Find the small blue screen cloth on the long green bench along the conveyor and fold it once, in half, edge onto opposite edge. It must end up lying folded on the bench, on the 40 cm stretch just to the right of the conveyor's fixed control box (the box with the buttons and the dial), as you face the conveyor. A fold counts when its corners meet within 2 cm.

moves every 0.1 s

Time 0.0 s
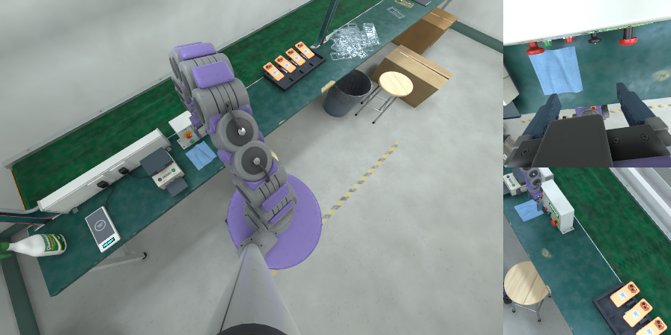C569 R440700381500600500572500569094e461585358

R501499499500500500460
R499502498500500500460
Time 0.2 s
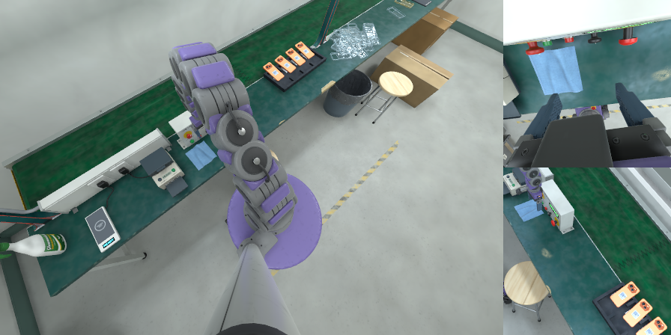C569 R440700381500600500572500569086e461585358

R497507497500501500460
R494518495500501500460
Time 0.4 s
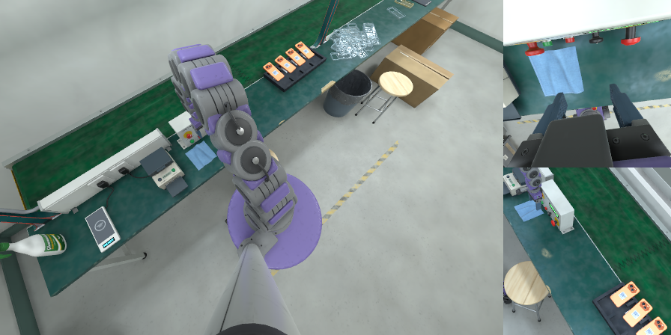C569 R439703381500600500573500568068e460587358

R492529492500502500460
R491538491500502500460
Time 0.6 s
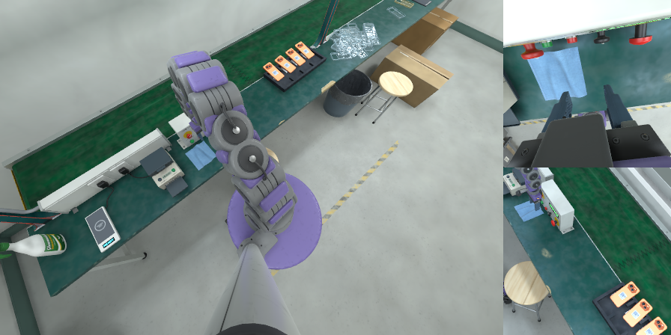C569 R437711379501600500574500567050e457592358

R492542492501502501465
R495541494
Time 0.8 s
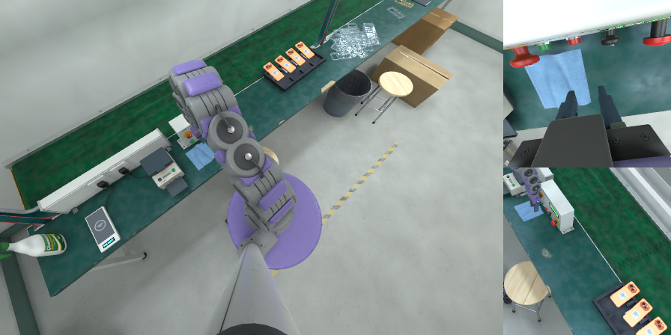C569 R435720378500600500575500567032e453600359

R497542495500501500500
R498537498
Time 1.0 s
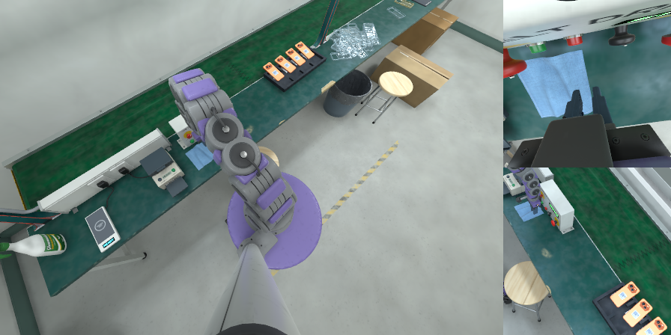C569 R435729377501600499575500566020e451608360

R500531499
R501521499
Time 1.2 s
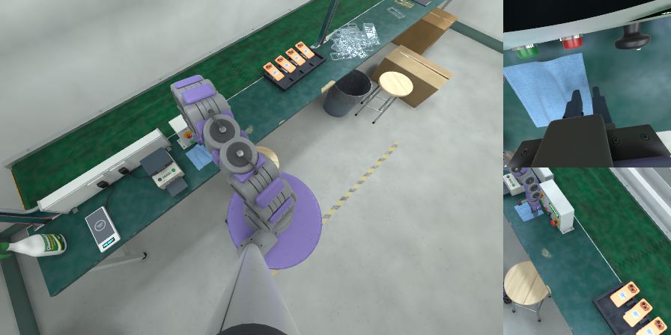C569 R434735377501600500575500566020e450615360

R501513499
R501507499
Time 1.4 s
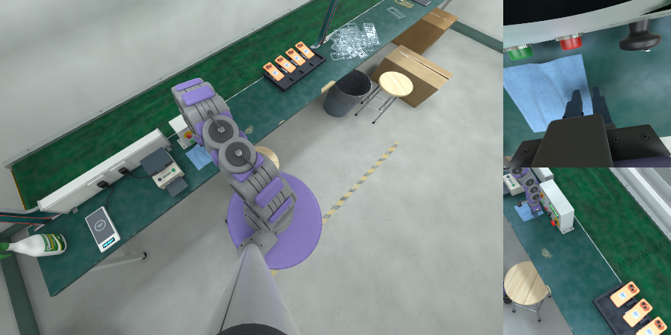C569 R435738377501600500575500566020e449618361

hold
hold
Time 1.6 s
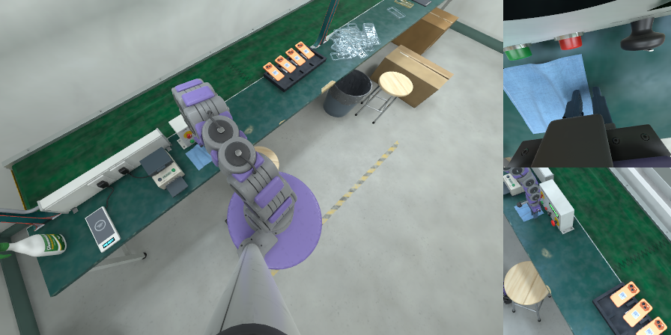C569 R435739377500600500575500566020e449619361

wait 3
R501498499
R501497499
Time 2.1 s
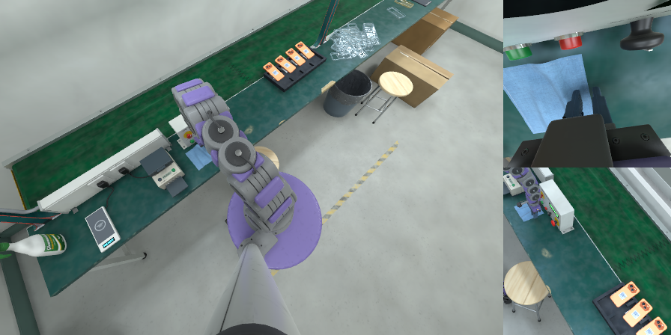C569 R435738377500600500575500566020e449619361

hold
hold
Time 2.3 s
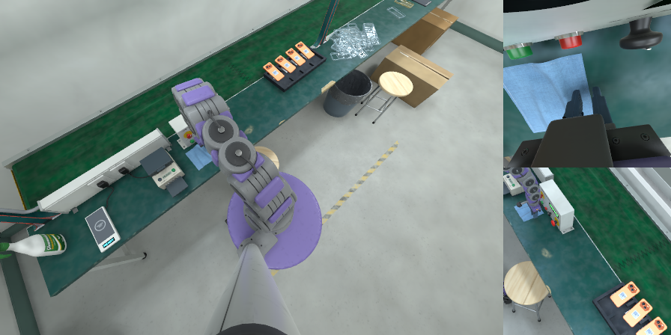C569 R435738377500600500575500566020e449618361

hold
R501501499
R501504499500501501500
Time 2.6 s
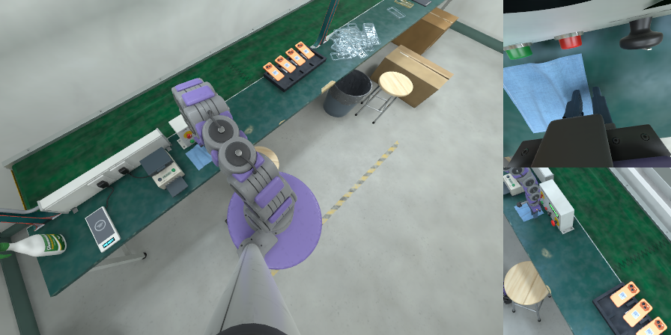C569 R435738376500600500575500566020e449619361

R501505499
R501504499
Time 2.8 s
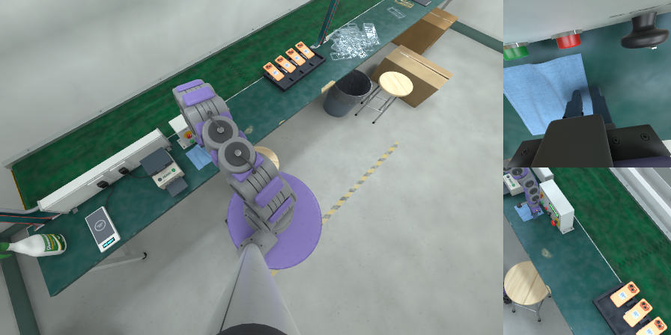C569 R435740376500600500576500565020e449620361

R501503499
R501502500
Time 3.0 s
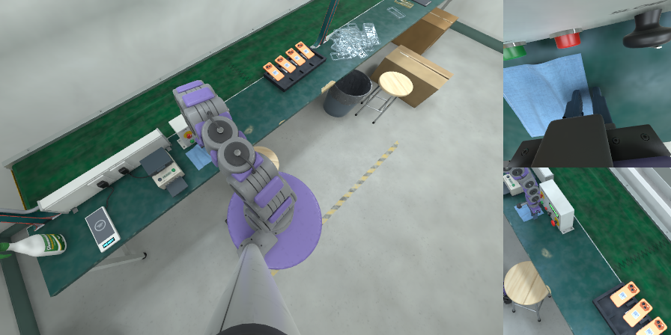C569 R435741376500600500576500565020e449621361

R501502500
hold
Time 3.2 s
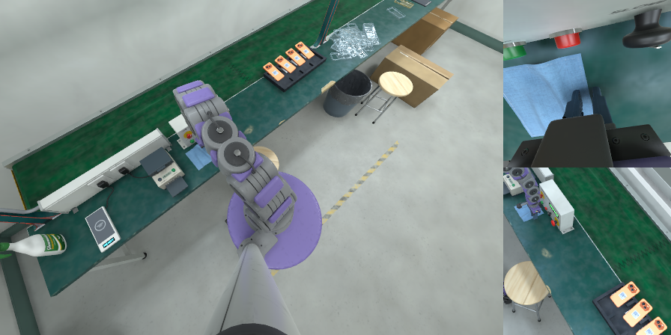C569 R435741376499600500576501565020e449621361

R501501500
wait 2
R501501500500500500480
hold
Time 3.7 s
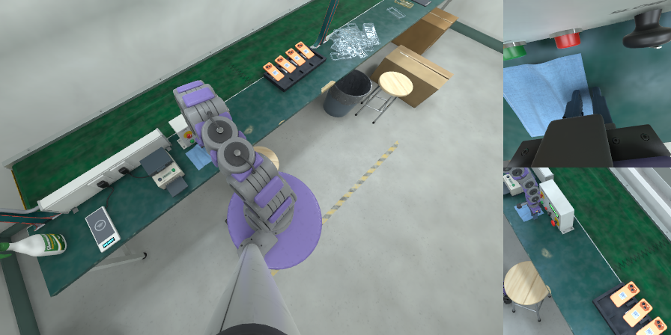C569 R435741376499600500576501566020e449621361

hold
hold
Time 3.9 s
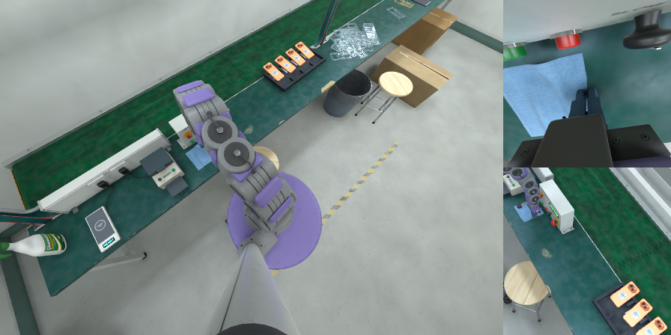C569 R435741377499600500576501566004e449621361

hold
hold
hold
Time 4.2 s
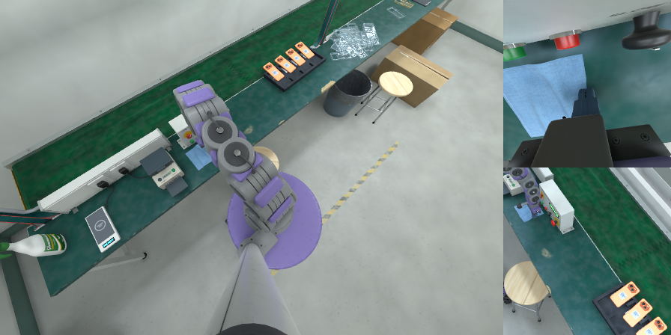C569 R435741376499600500576501566001e449621361

R501500499
hold
R501501499
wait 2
R501497499
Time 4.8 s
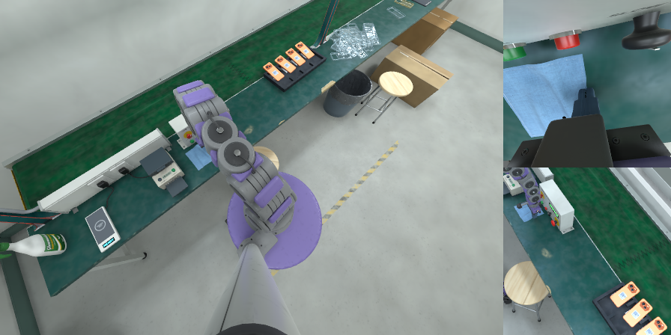C569 R435741377499600500576501566001e449621361

R502495499
R505495502
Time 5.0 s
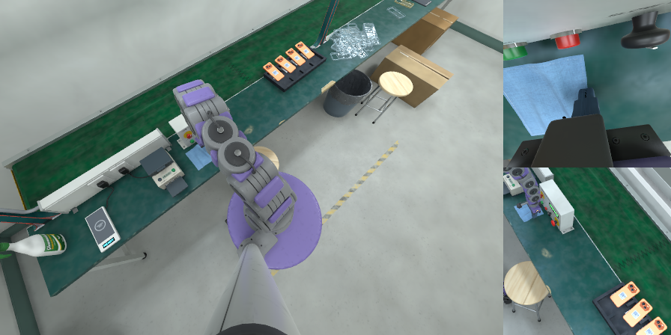C569 R435740376499600500576501565001e450620361

R509496506
R518496512500499499500
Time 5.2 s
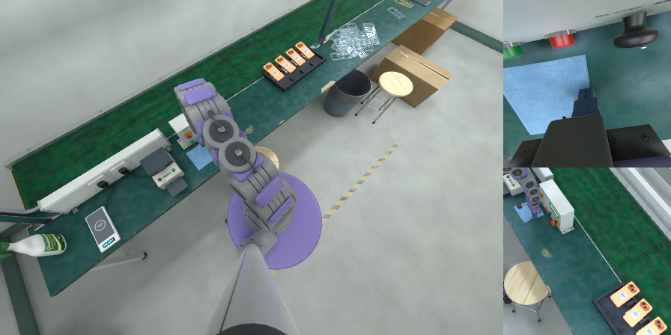C569 R437739378499600500576501566001e451619362

R526496518
R533497522501499500500
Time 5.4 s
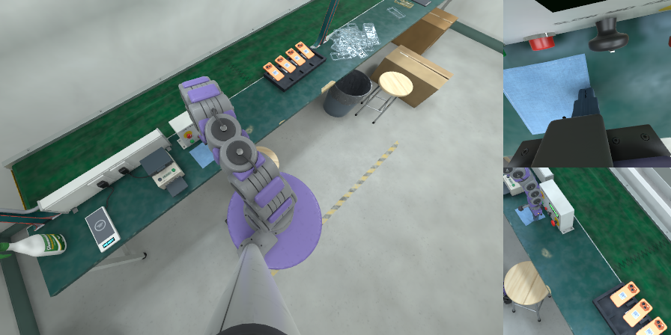C569 R442739382500600500575500566001e456619365

R538498524500498500500
R540498526500498500500
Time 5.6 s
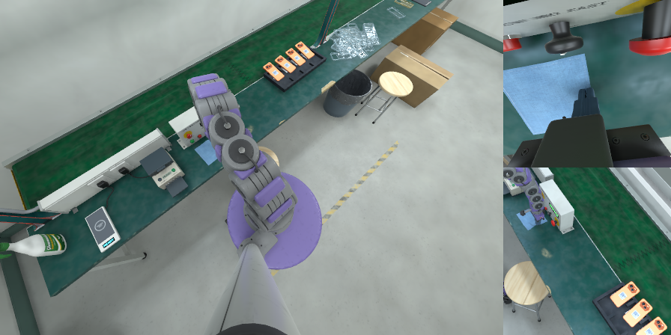C569 R450738387500600500574500567001e463619369

R539499527500498500500
R539499526
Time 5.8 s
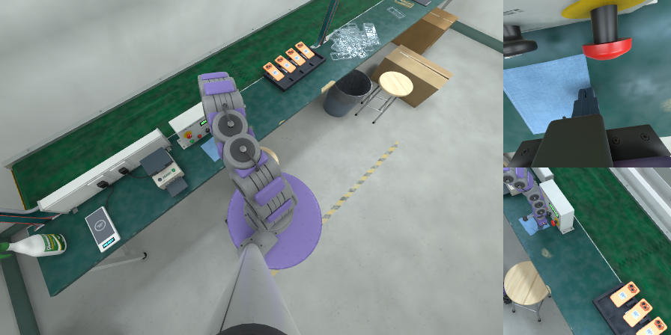C569 R458739393500600500573500568001e470619373

R539498527501499500500
R538498528501498500500
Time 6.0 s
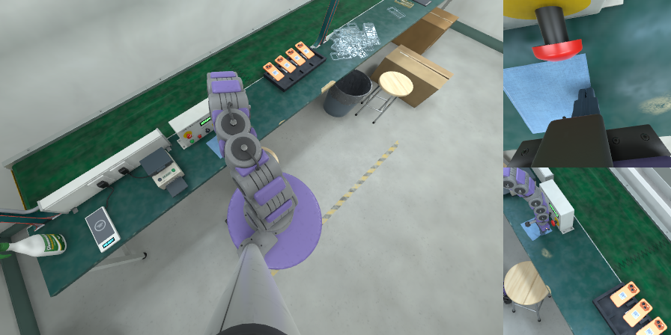C569 R467738399500600500572501569001e477620376

R538498528
R537499527
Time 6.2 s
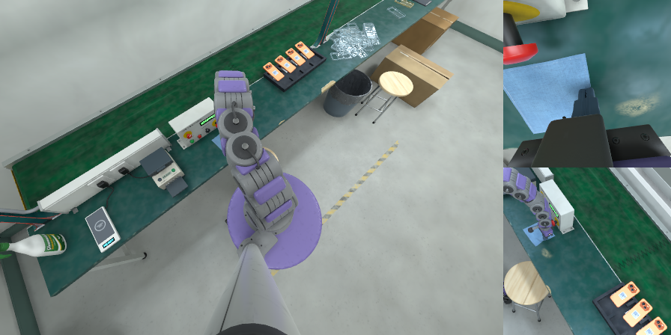C569 R475738405499600500572501570001e484621379

R537499528501499499500
R537499528
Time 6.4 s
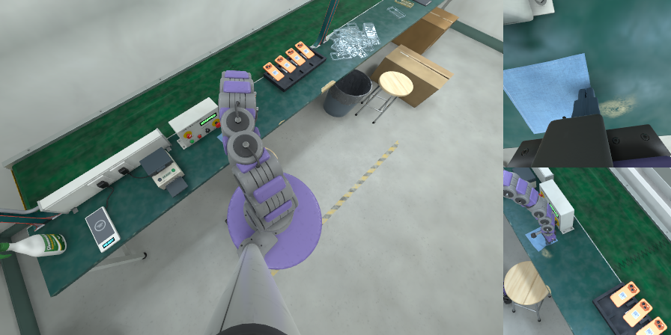C569 R483738411500600500571501570001e489623382

R537499529
R536498529
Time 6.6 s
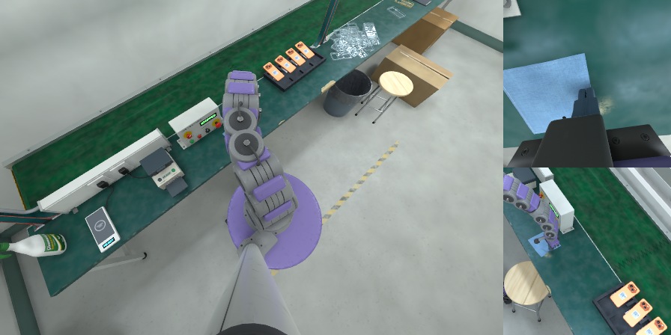C569 R491738418500600500571500571001e494625384

R535498529
R535499528500499499500
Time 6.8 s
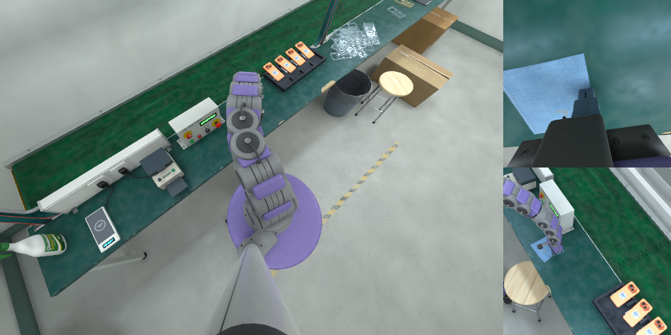C569 R499738424500600499571501571001e499628387

R534498529
R529499524
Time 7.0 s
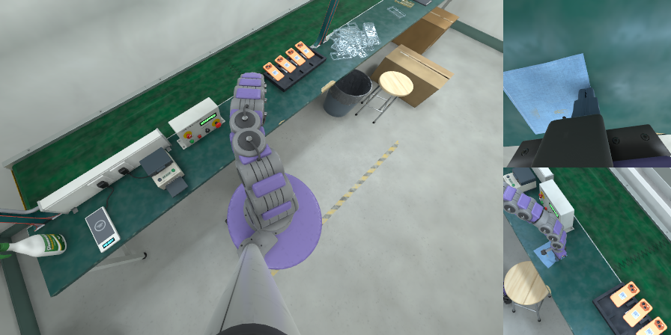C569 R506738431500600499570500571001e504632389

R522499518
R514499512501500500500
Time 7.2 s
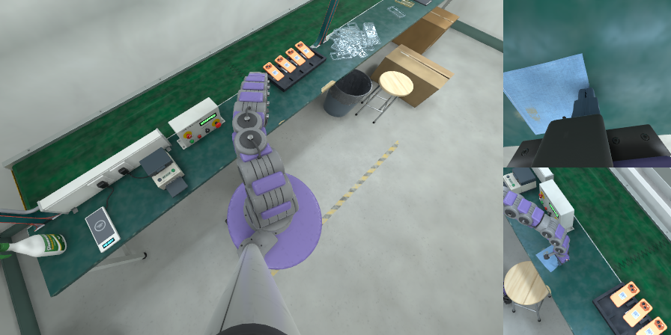C569 R511738435500600499570501571001e507636391

R509499507
R503498502
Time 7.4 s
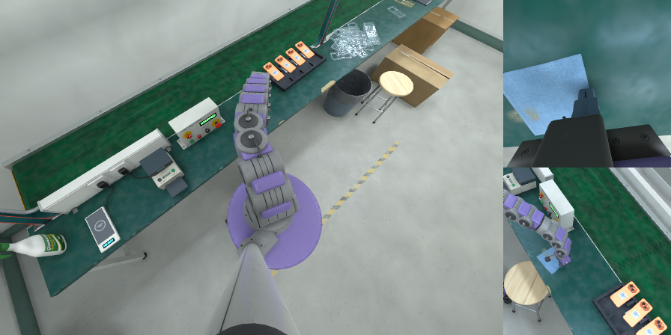C569 R513739437500600499570500571001e508637391

hold
hold
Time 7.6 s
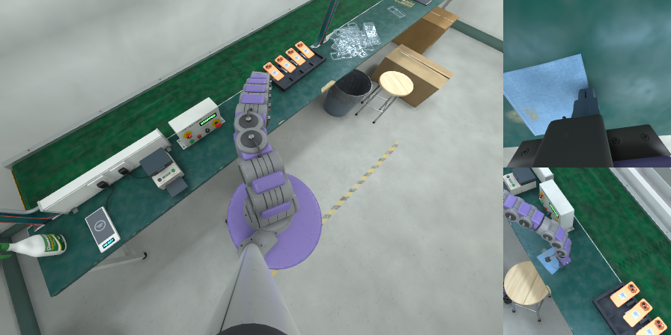C569 R513739437500600500570500571001e508637391

R500498499
hold
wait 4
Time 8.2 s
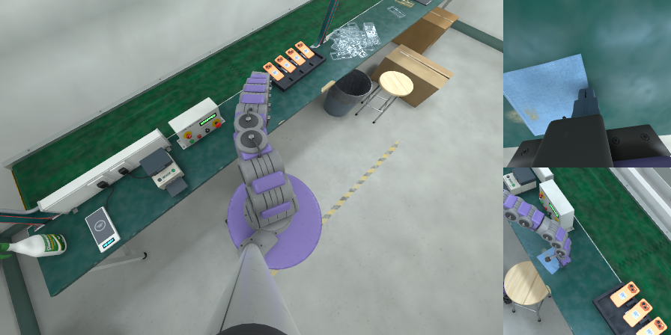C569 R513738437500600500570500571001e508637391

R500497498502500498500
R499496497505500496500
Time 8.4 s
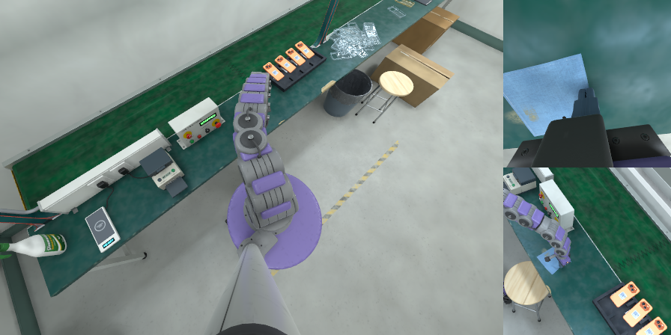C569 R513738437502600502570497571001e507636391

R497495496508500492500
R497494495510500489500
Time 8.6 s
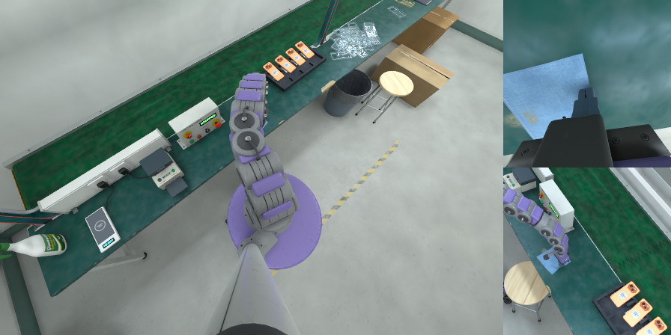C569 R513738436509599508570488571001e504633389

R495494492512499487500
R493493491513499487500
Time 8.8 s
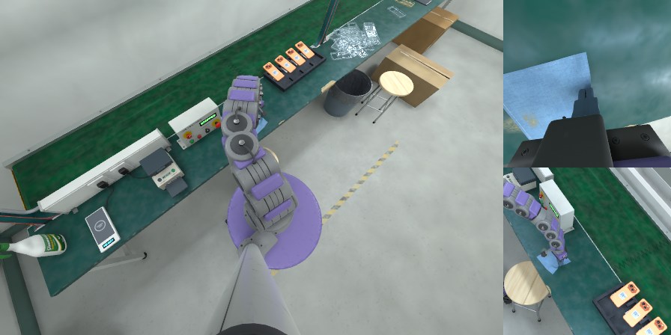C569 R511736435517597518567475569001e498630385

R491493490512499488500e466501475
R491494488510500489500e468505474
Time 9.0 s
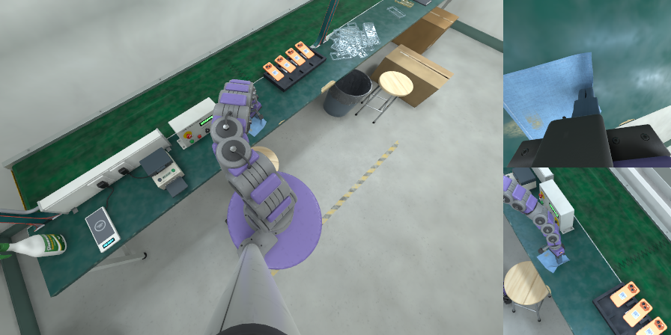C569 R510735433525593526565464567000e492630379

R490493486509499491500e470506472
R487491482507499493500e473502474
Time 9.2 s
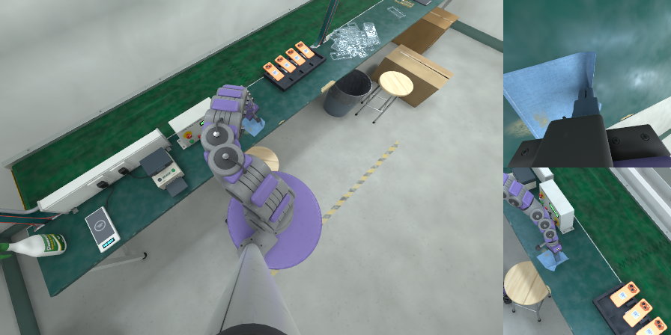C569 R507734430530590532562456565000e486631373

R483492479504499496500e480497477
R482496478501499498500e485496483
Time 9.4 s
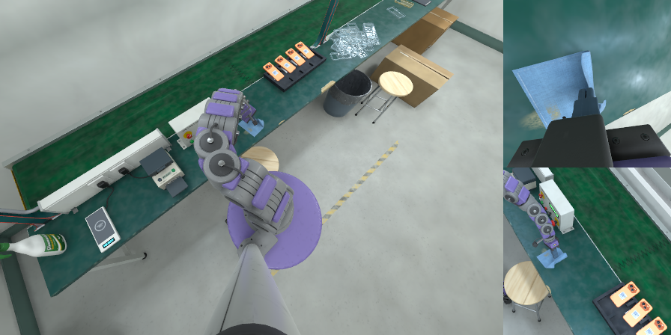C569 R503733426531588535560453565000e482630368

R482502477498499500500e492495491
R482507477496499503500e501493501
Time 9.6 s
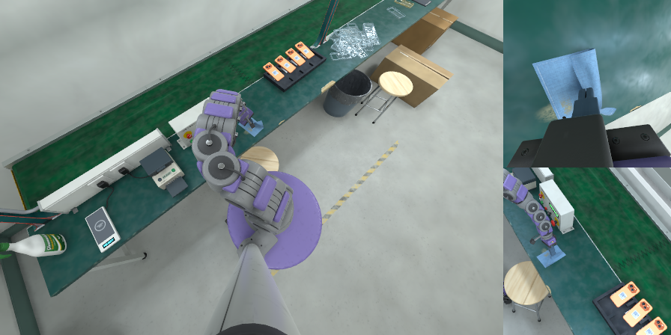C569 R499734421530589533560455566000e480629365

R483510479494499505500e506493508
R486509482494499506500e508494512
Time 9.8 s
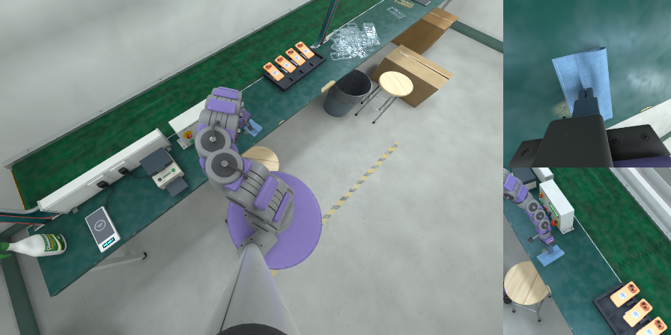C569 R496736417527592530561460568000e481627366

R489507484495499505500e508495511
R493503489496499503500e504497508
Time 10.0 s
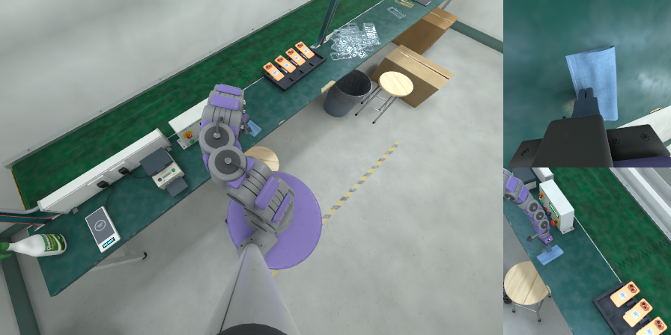C569 R493738414524593528562464570000e482626368

R497501493e502498505
R499500496e501499504
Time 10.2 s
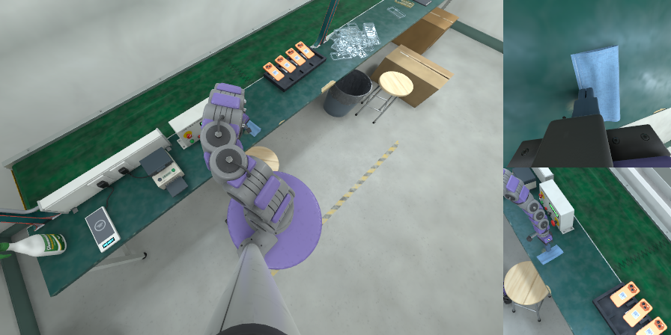C569 R493738413523594526562465570000e482626368

Re500500503
hold
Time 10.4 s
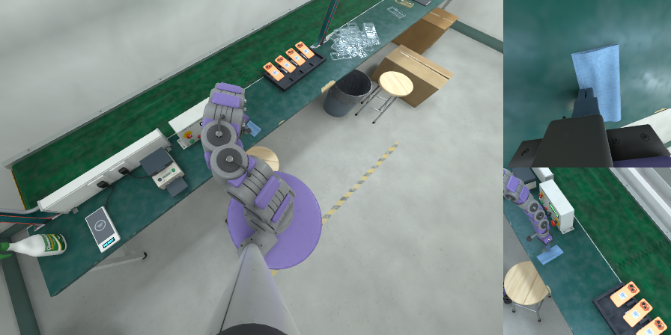C569 R493739413523594526562465570000e482626369

hold
R501498499500500500520
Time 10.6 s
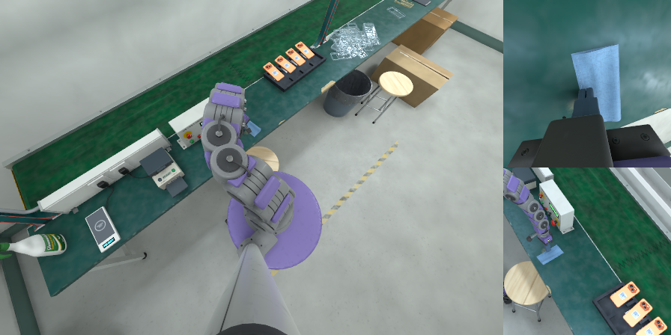C569 R493739413523594526562465571000e482626369

hold
hold
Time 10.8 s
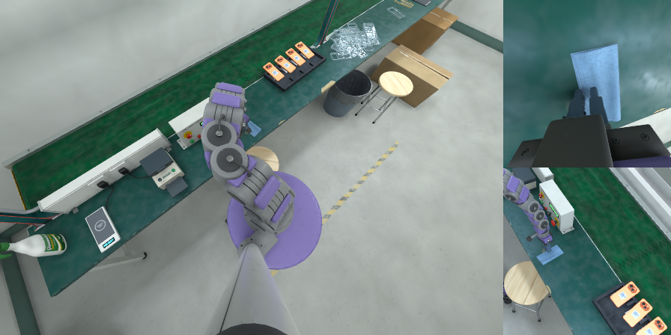C569 R493739413523594526562465571017e483626369

hold
hold
hold
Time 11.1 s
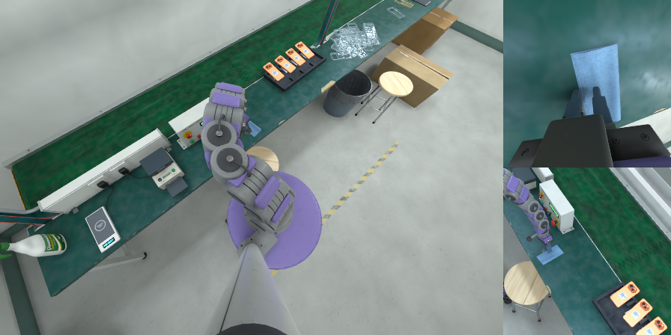C569 R493739413523594526562465571021e483626369

R499496498
R498490496
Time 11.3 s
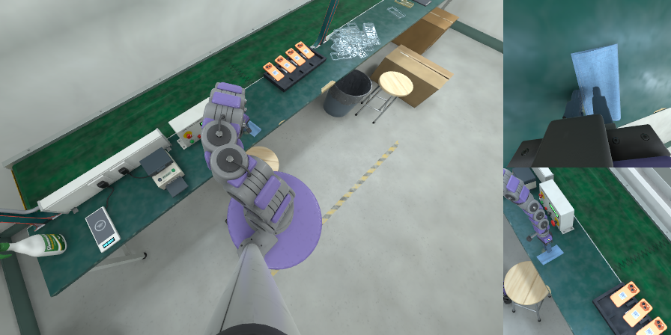C569 R493738413523594526562465571021e483626368

R497479495500500501500e509482500
R497465495499500501500e517467505
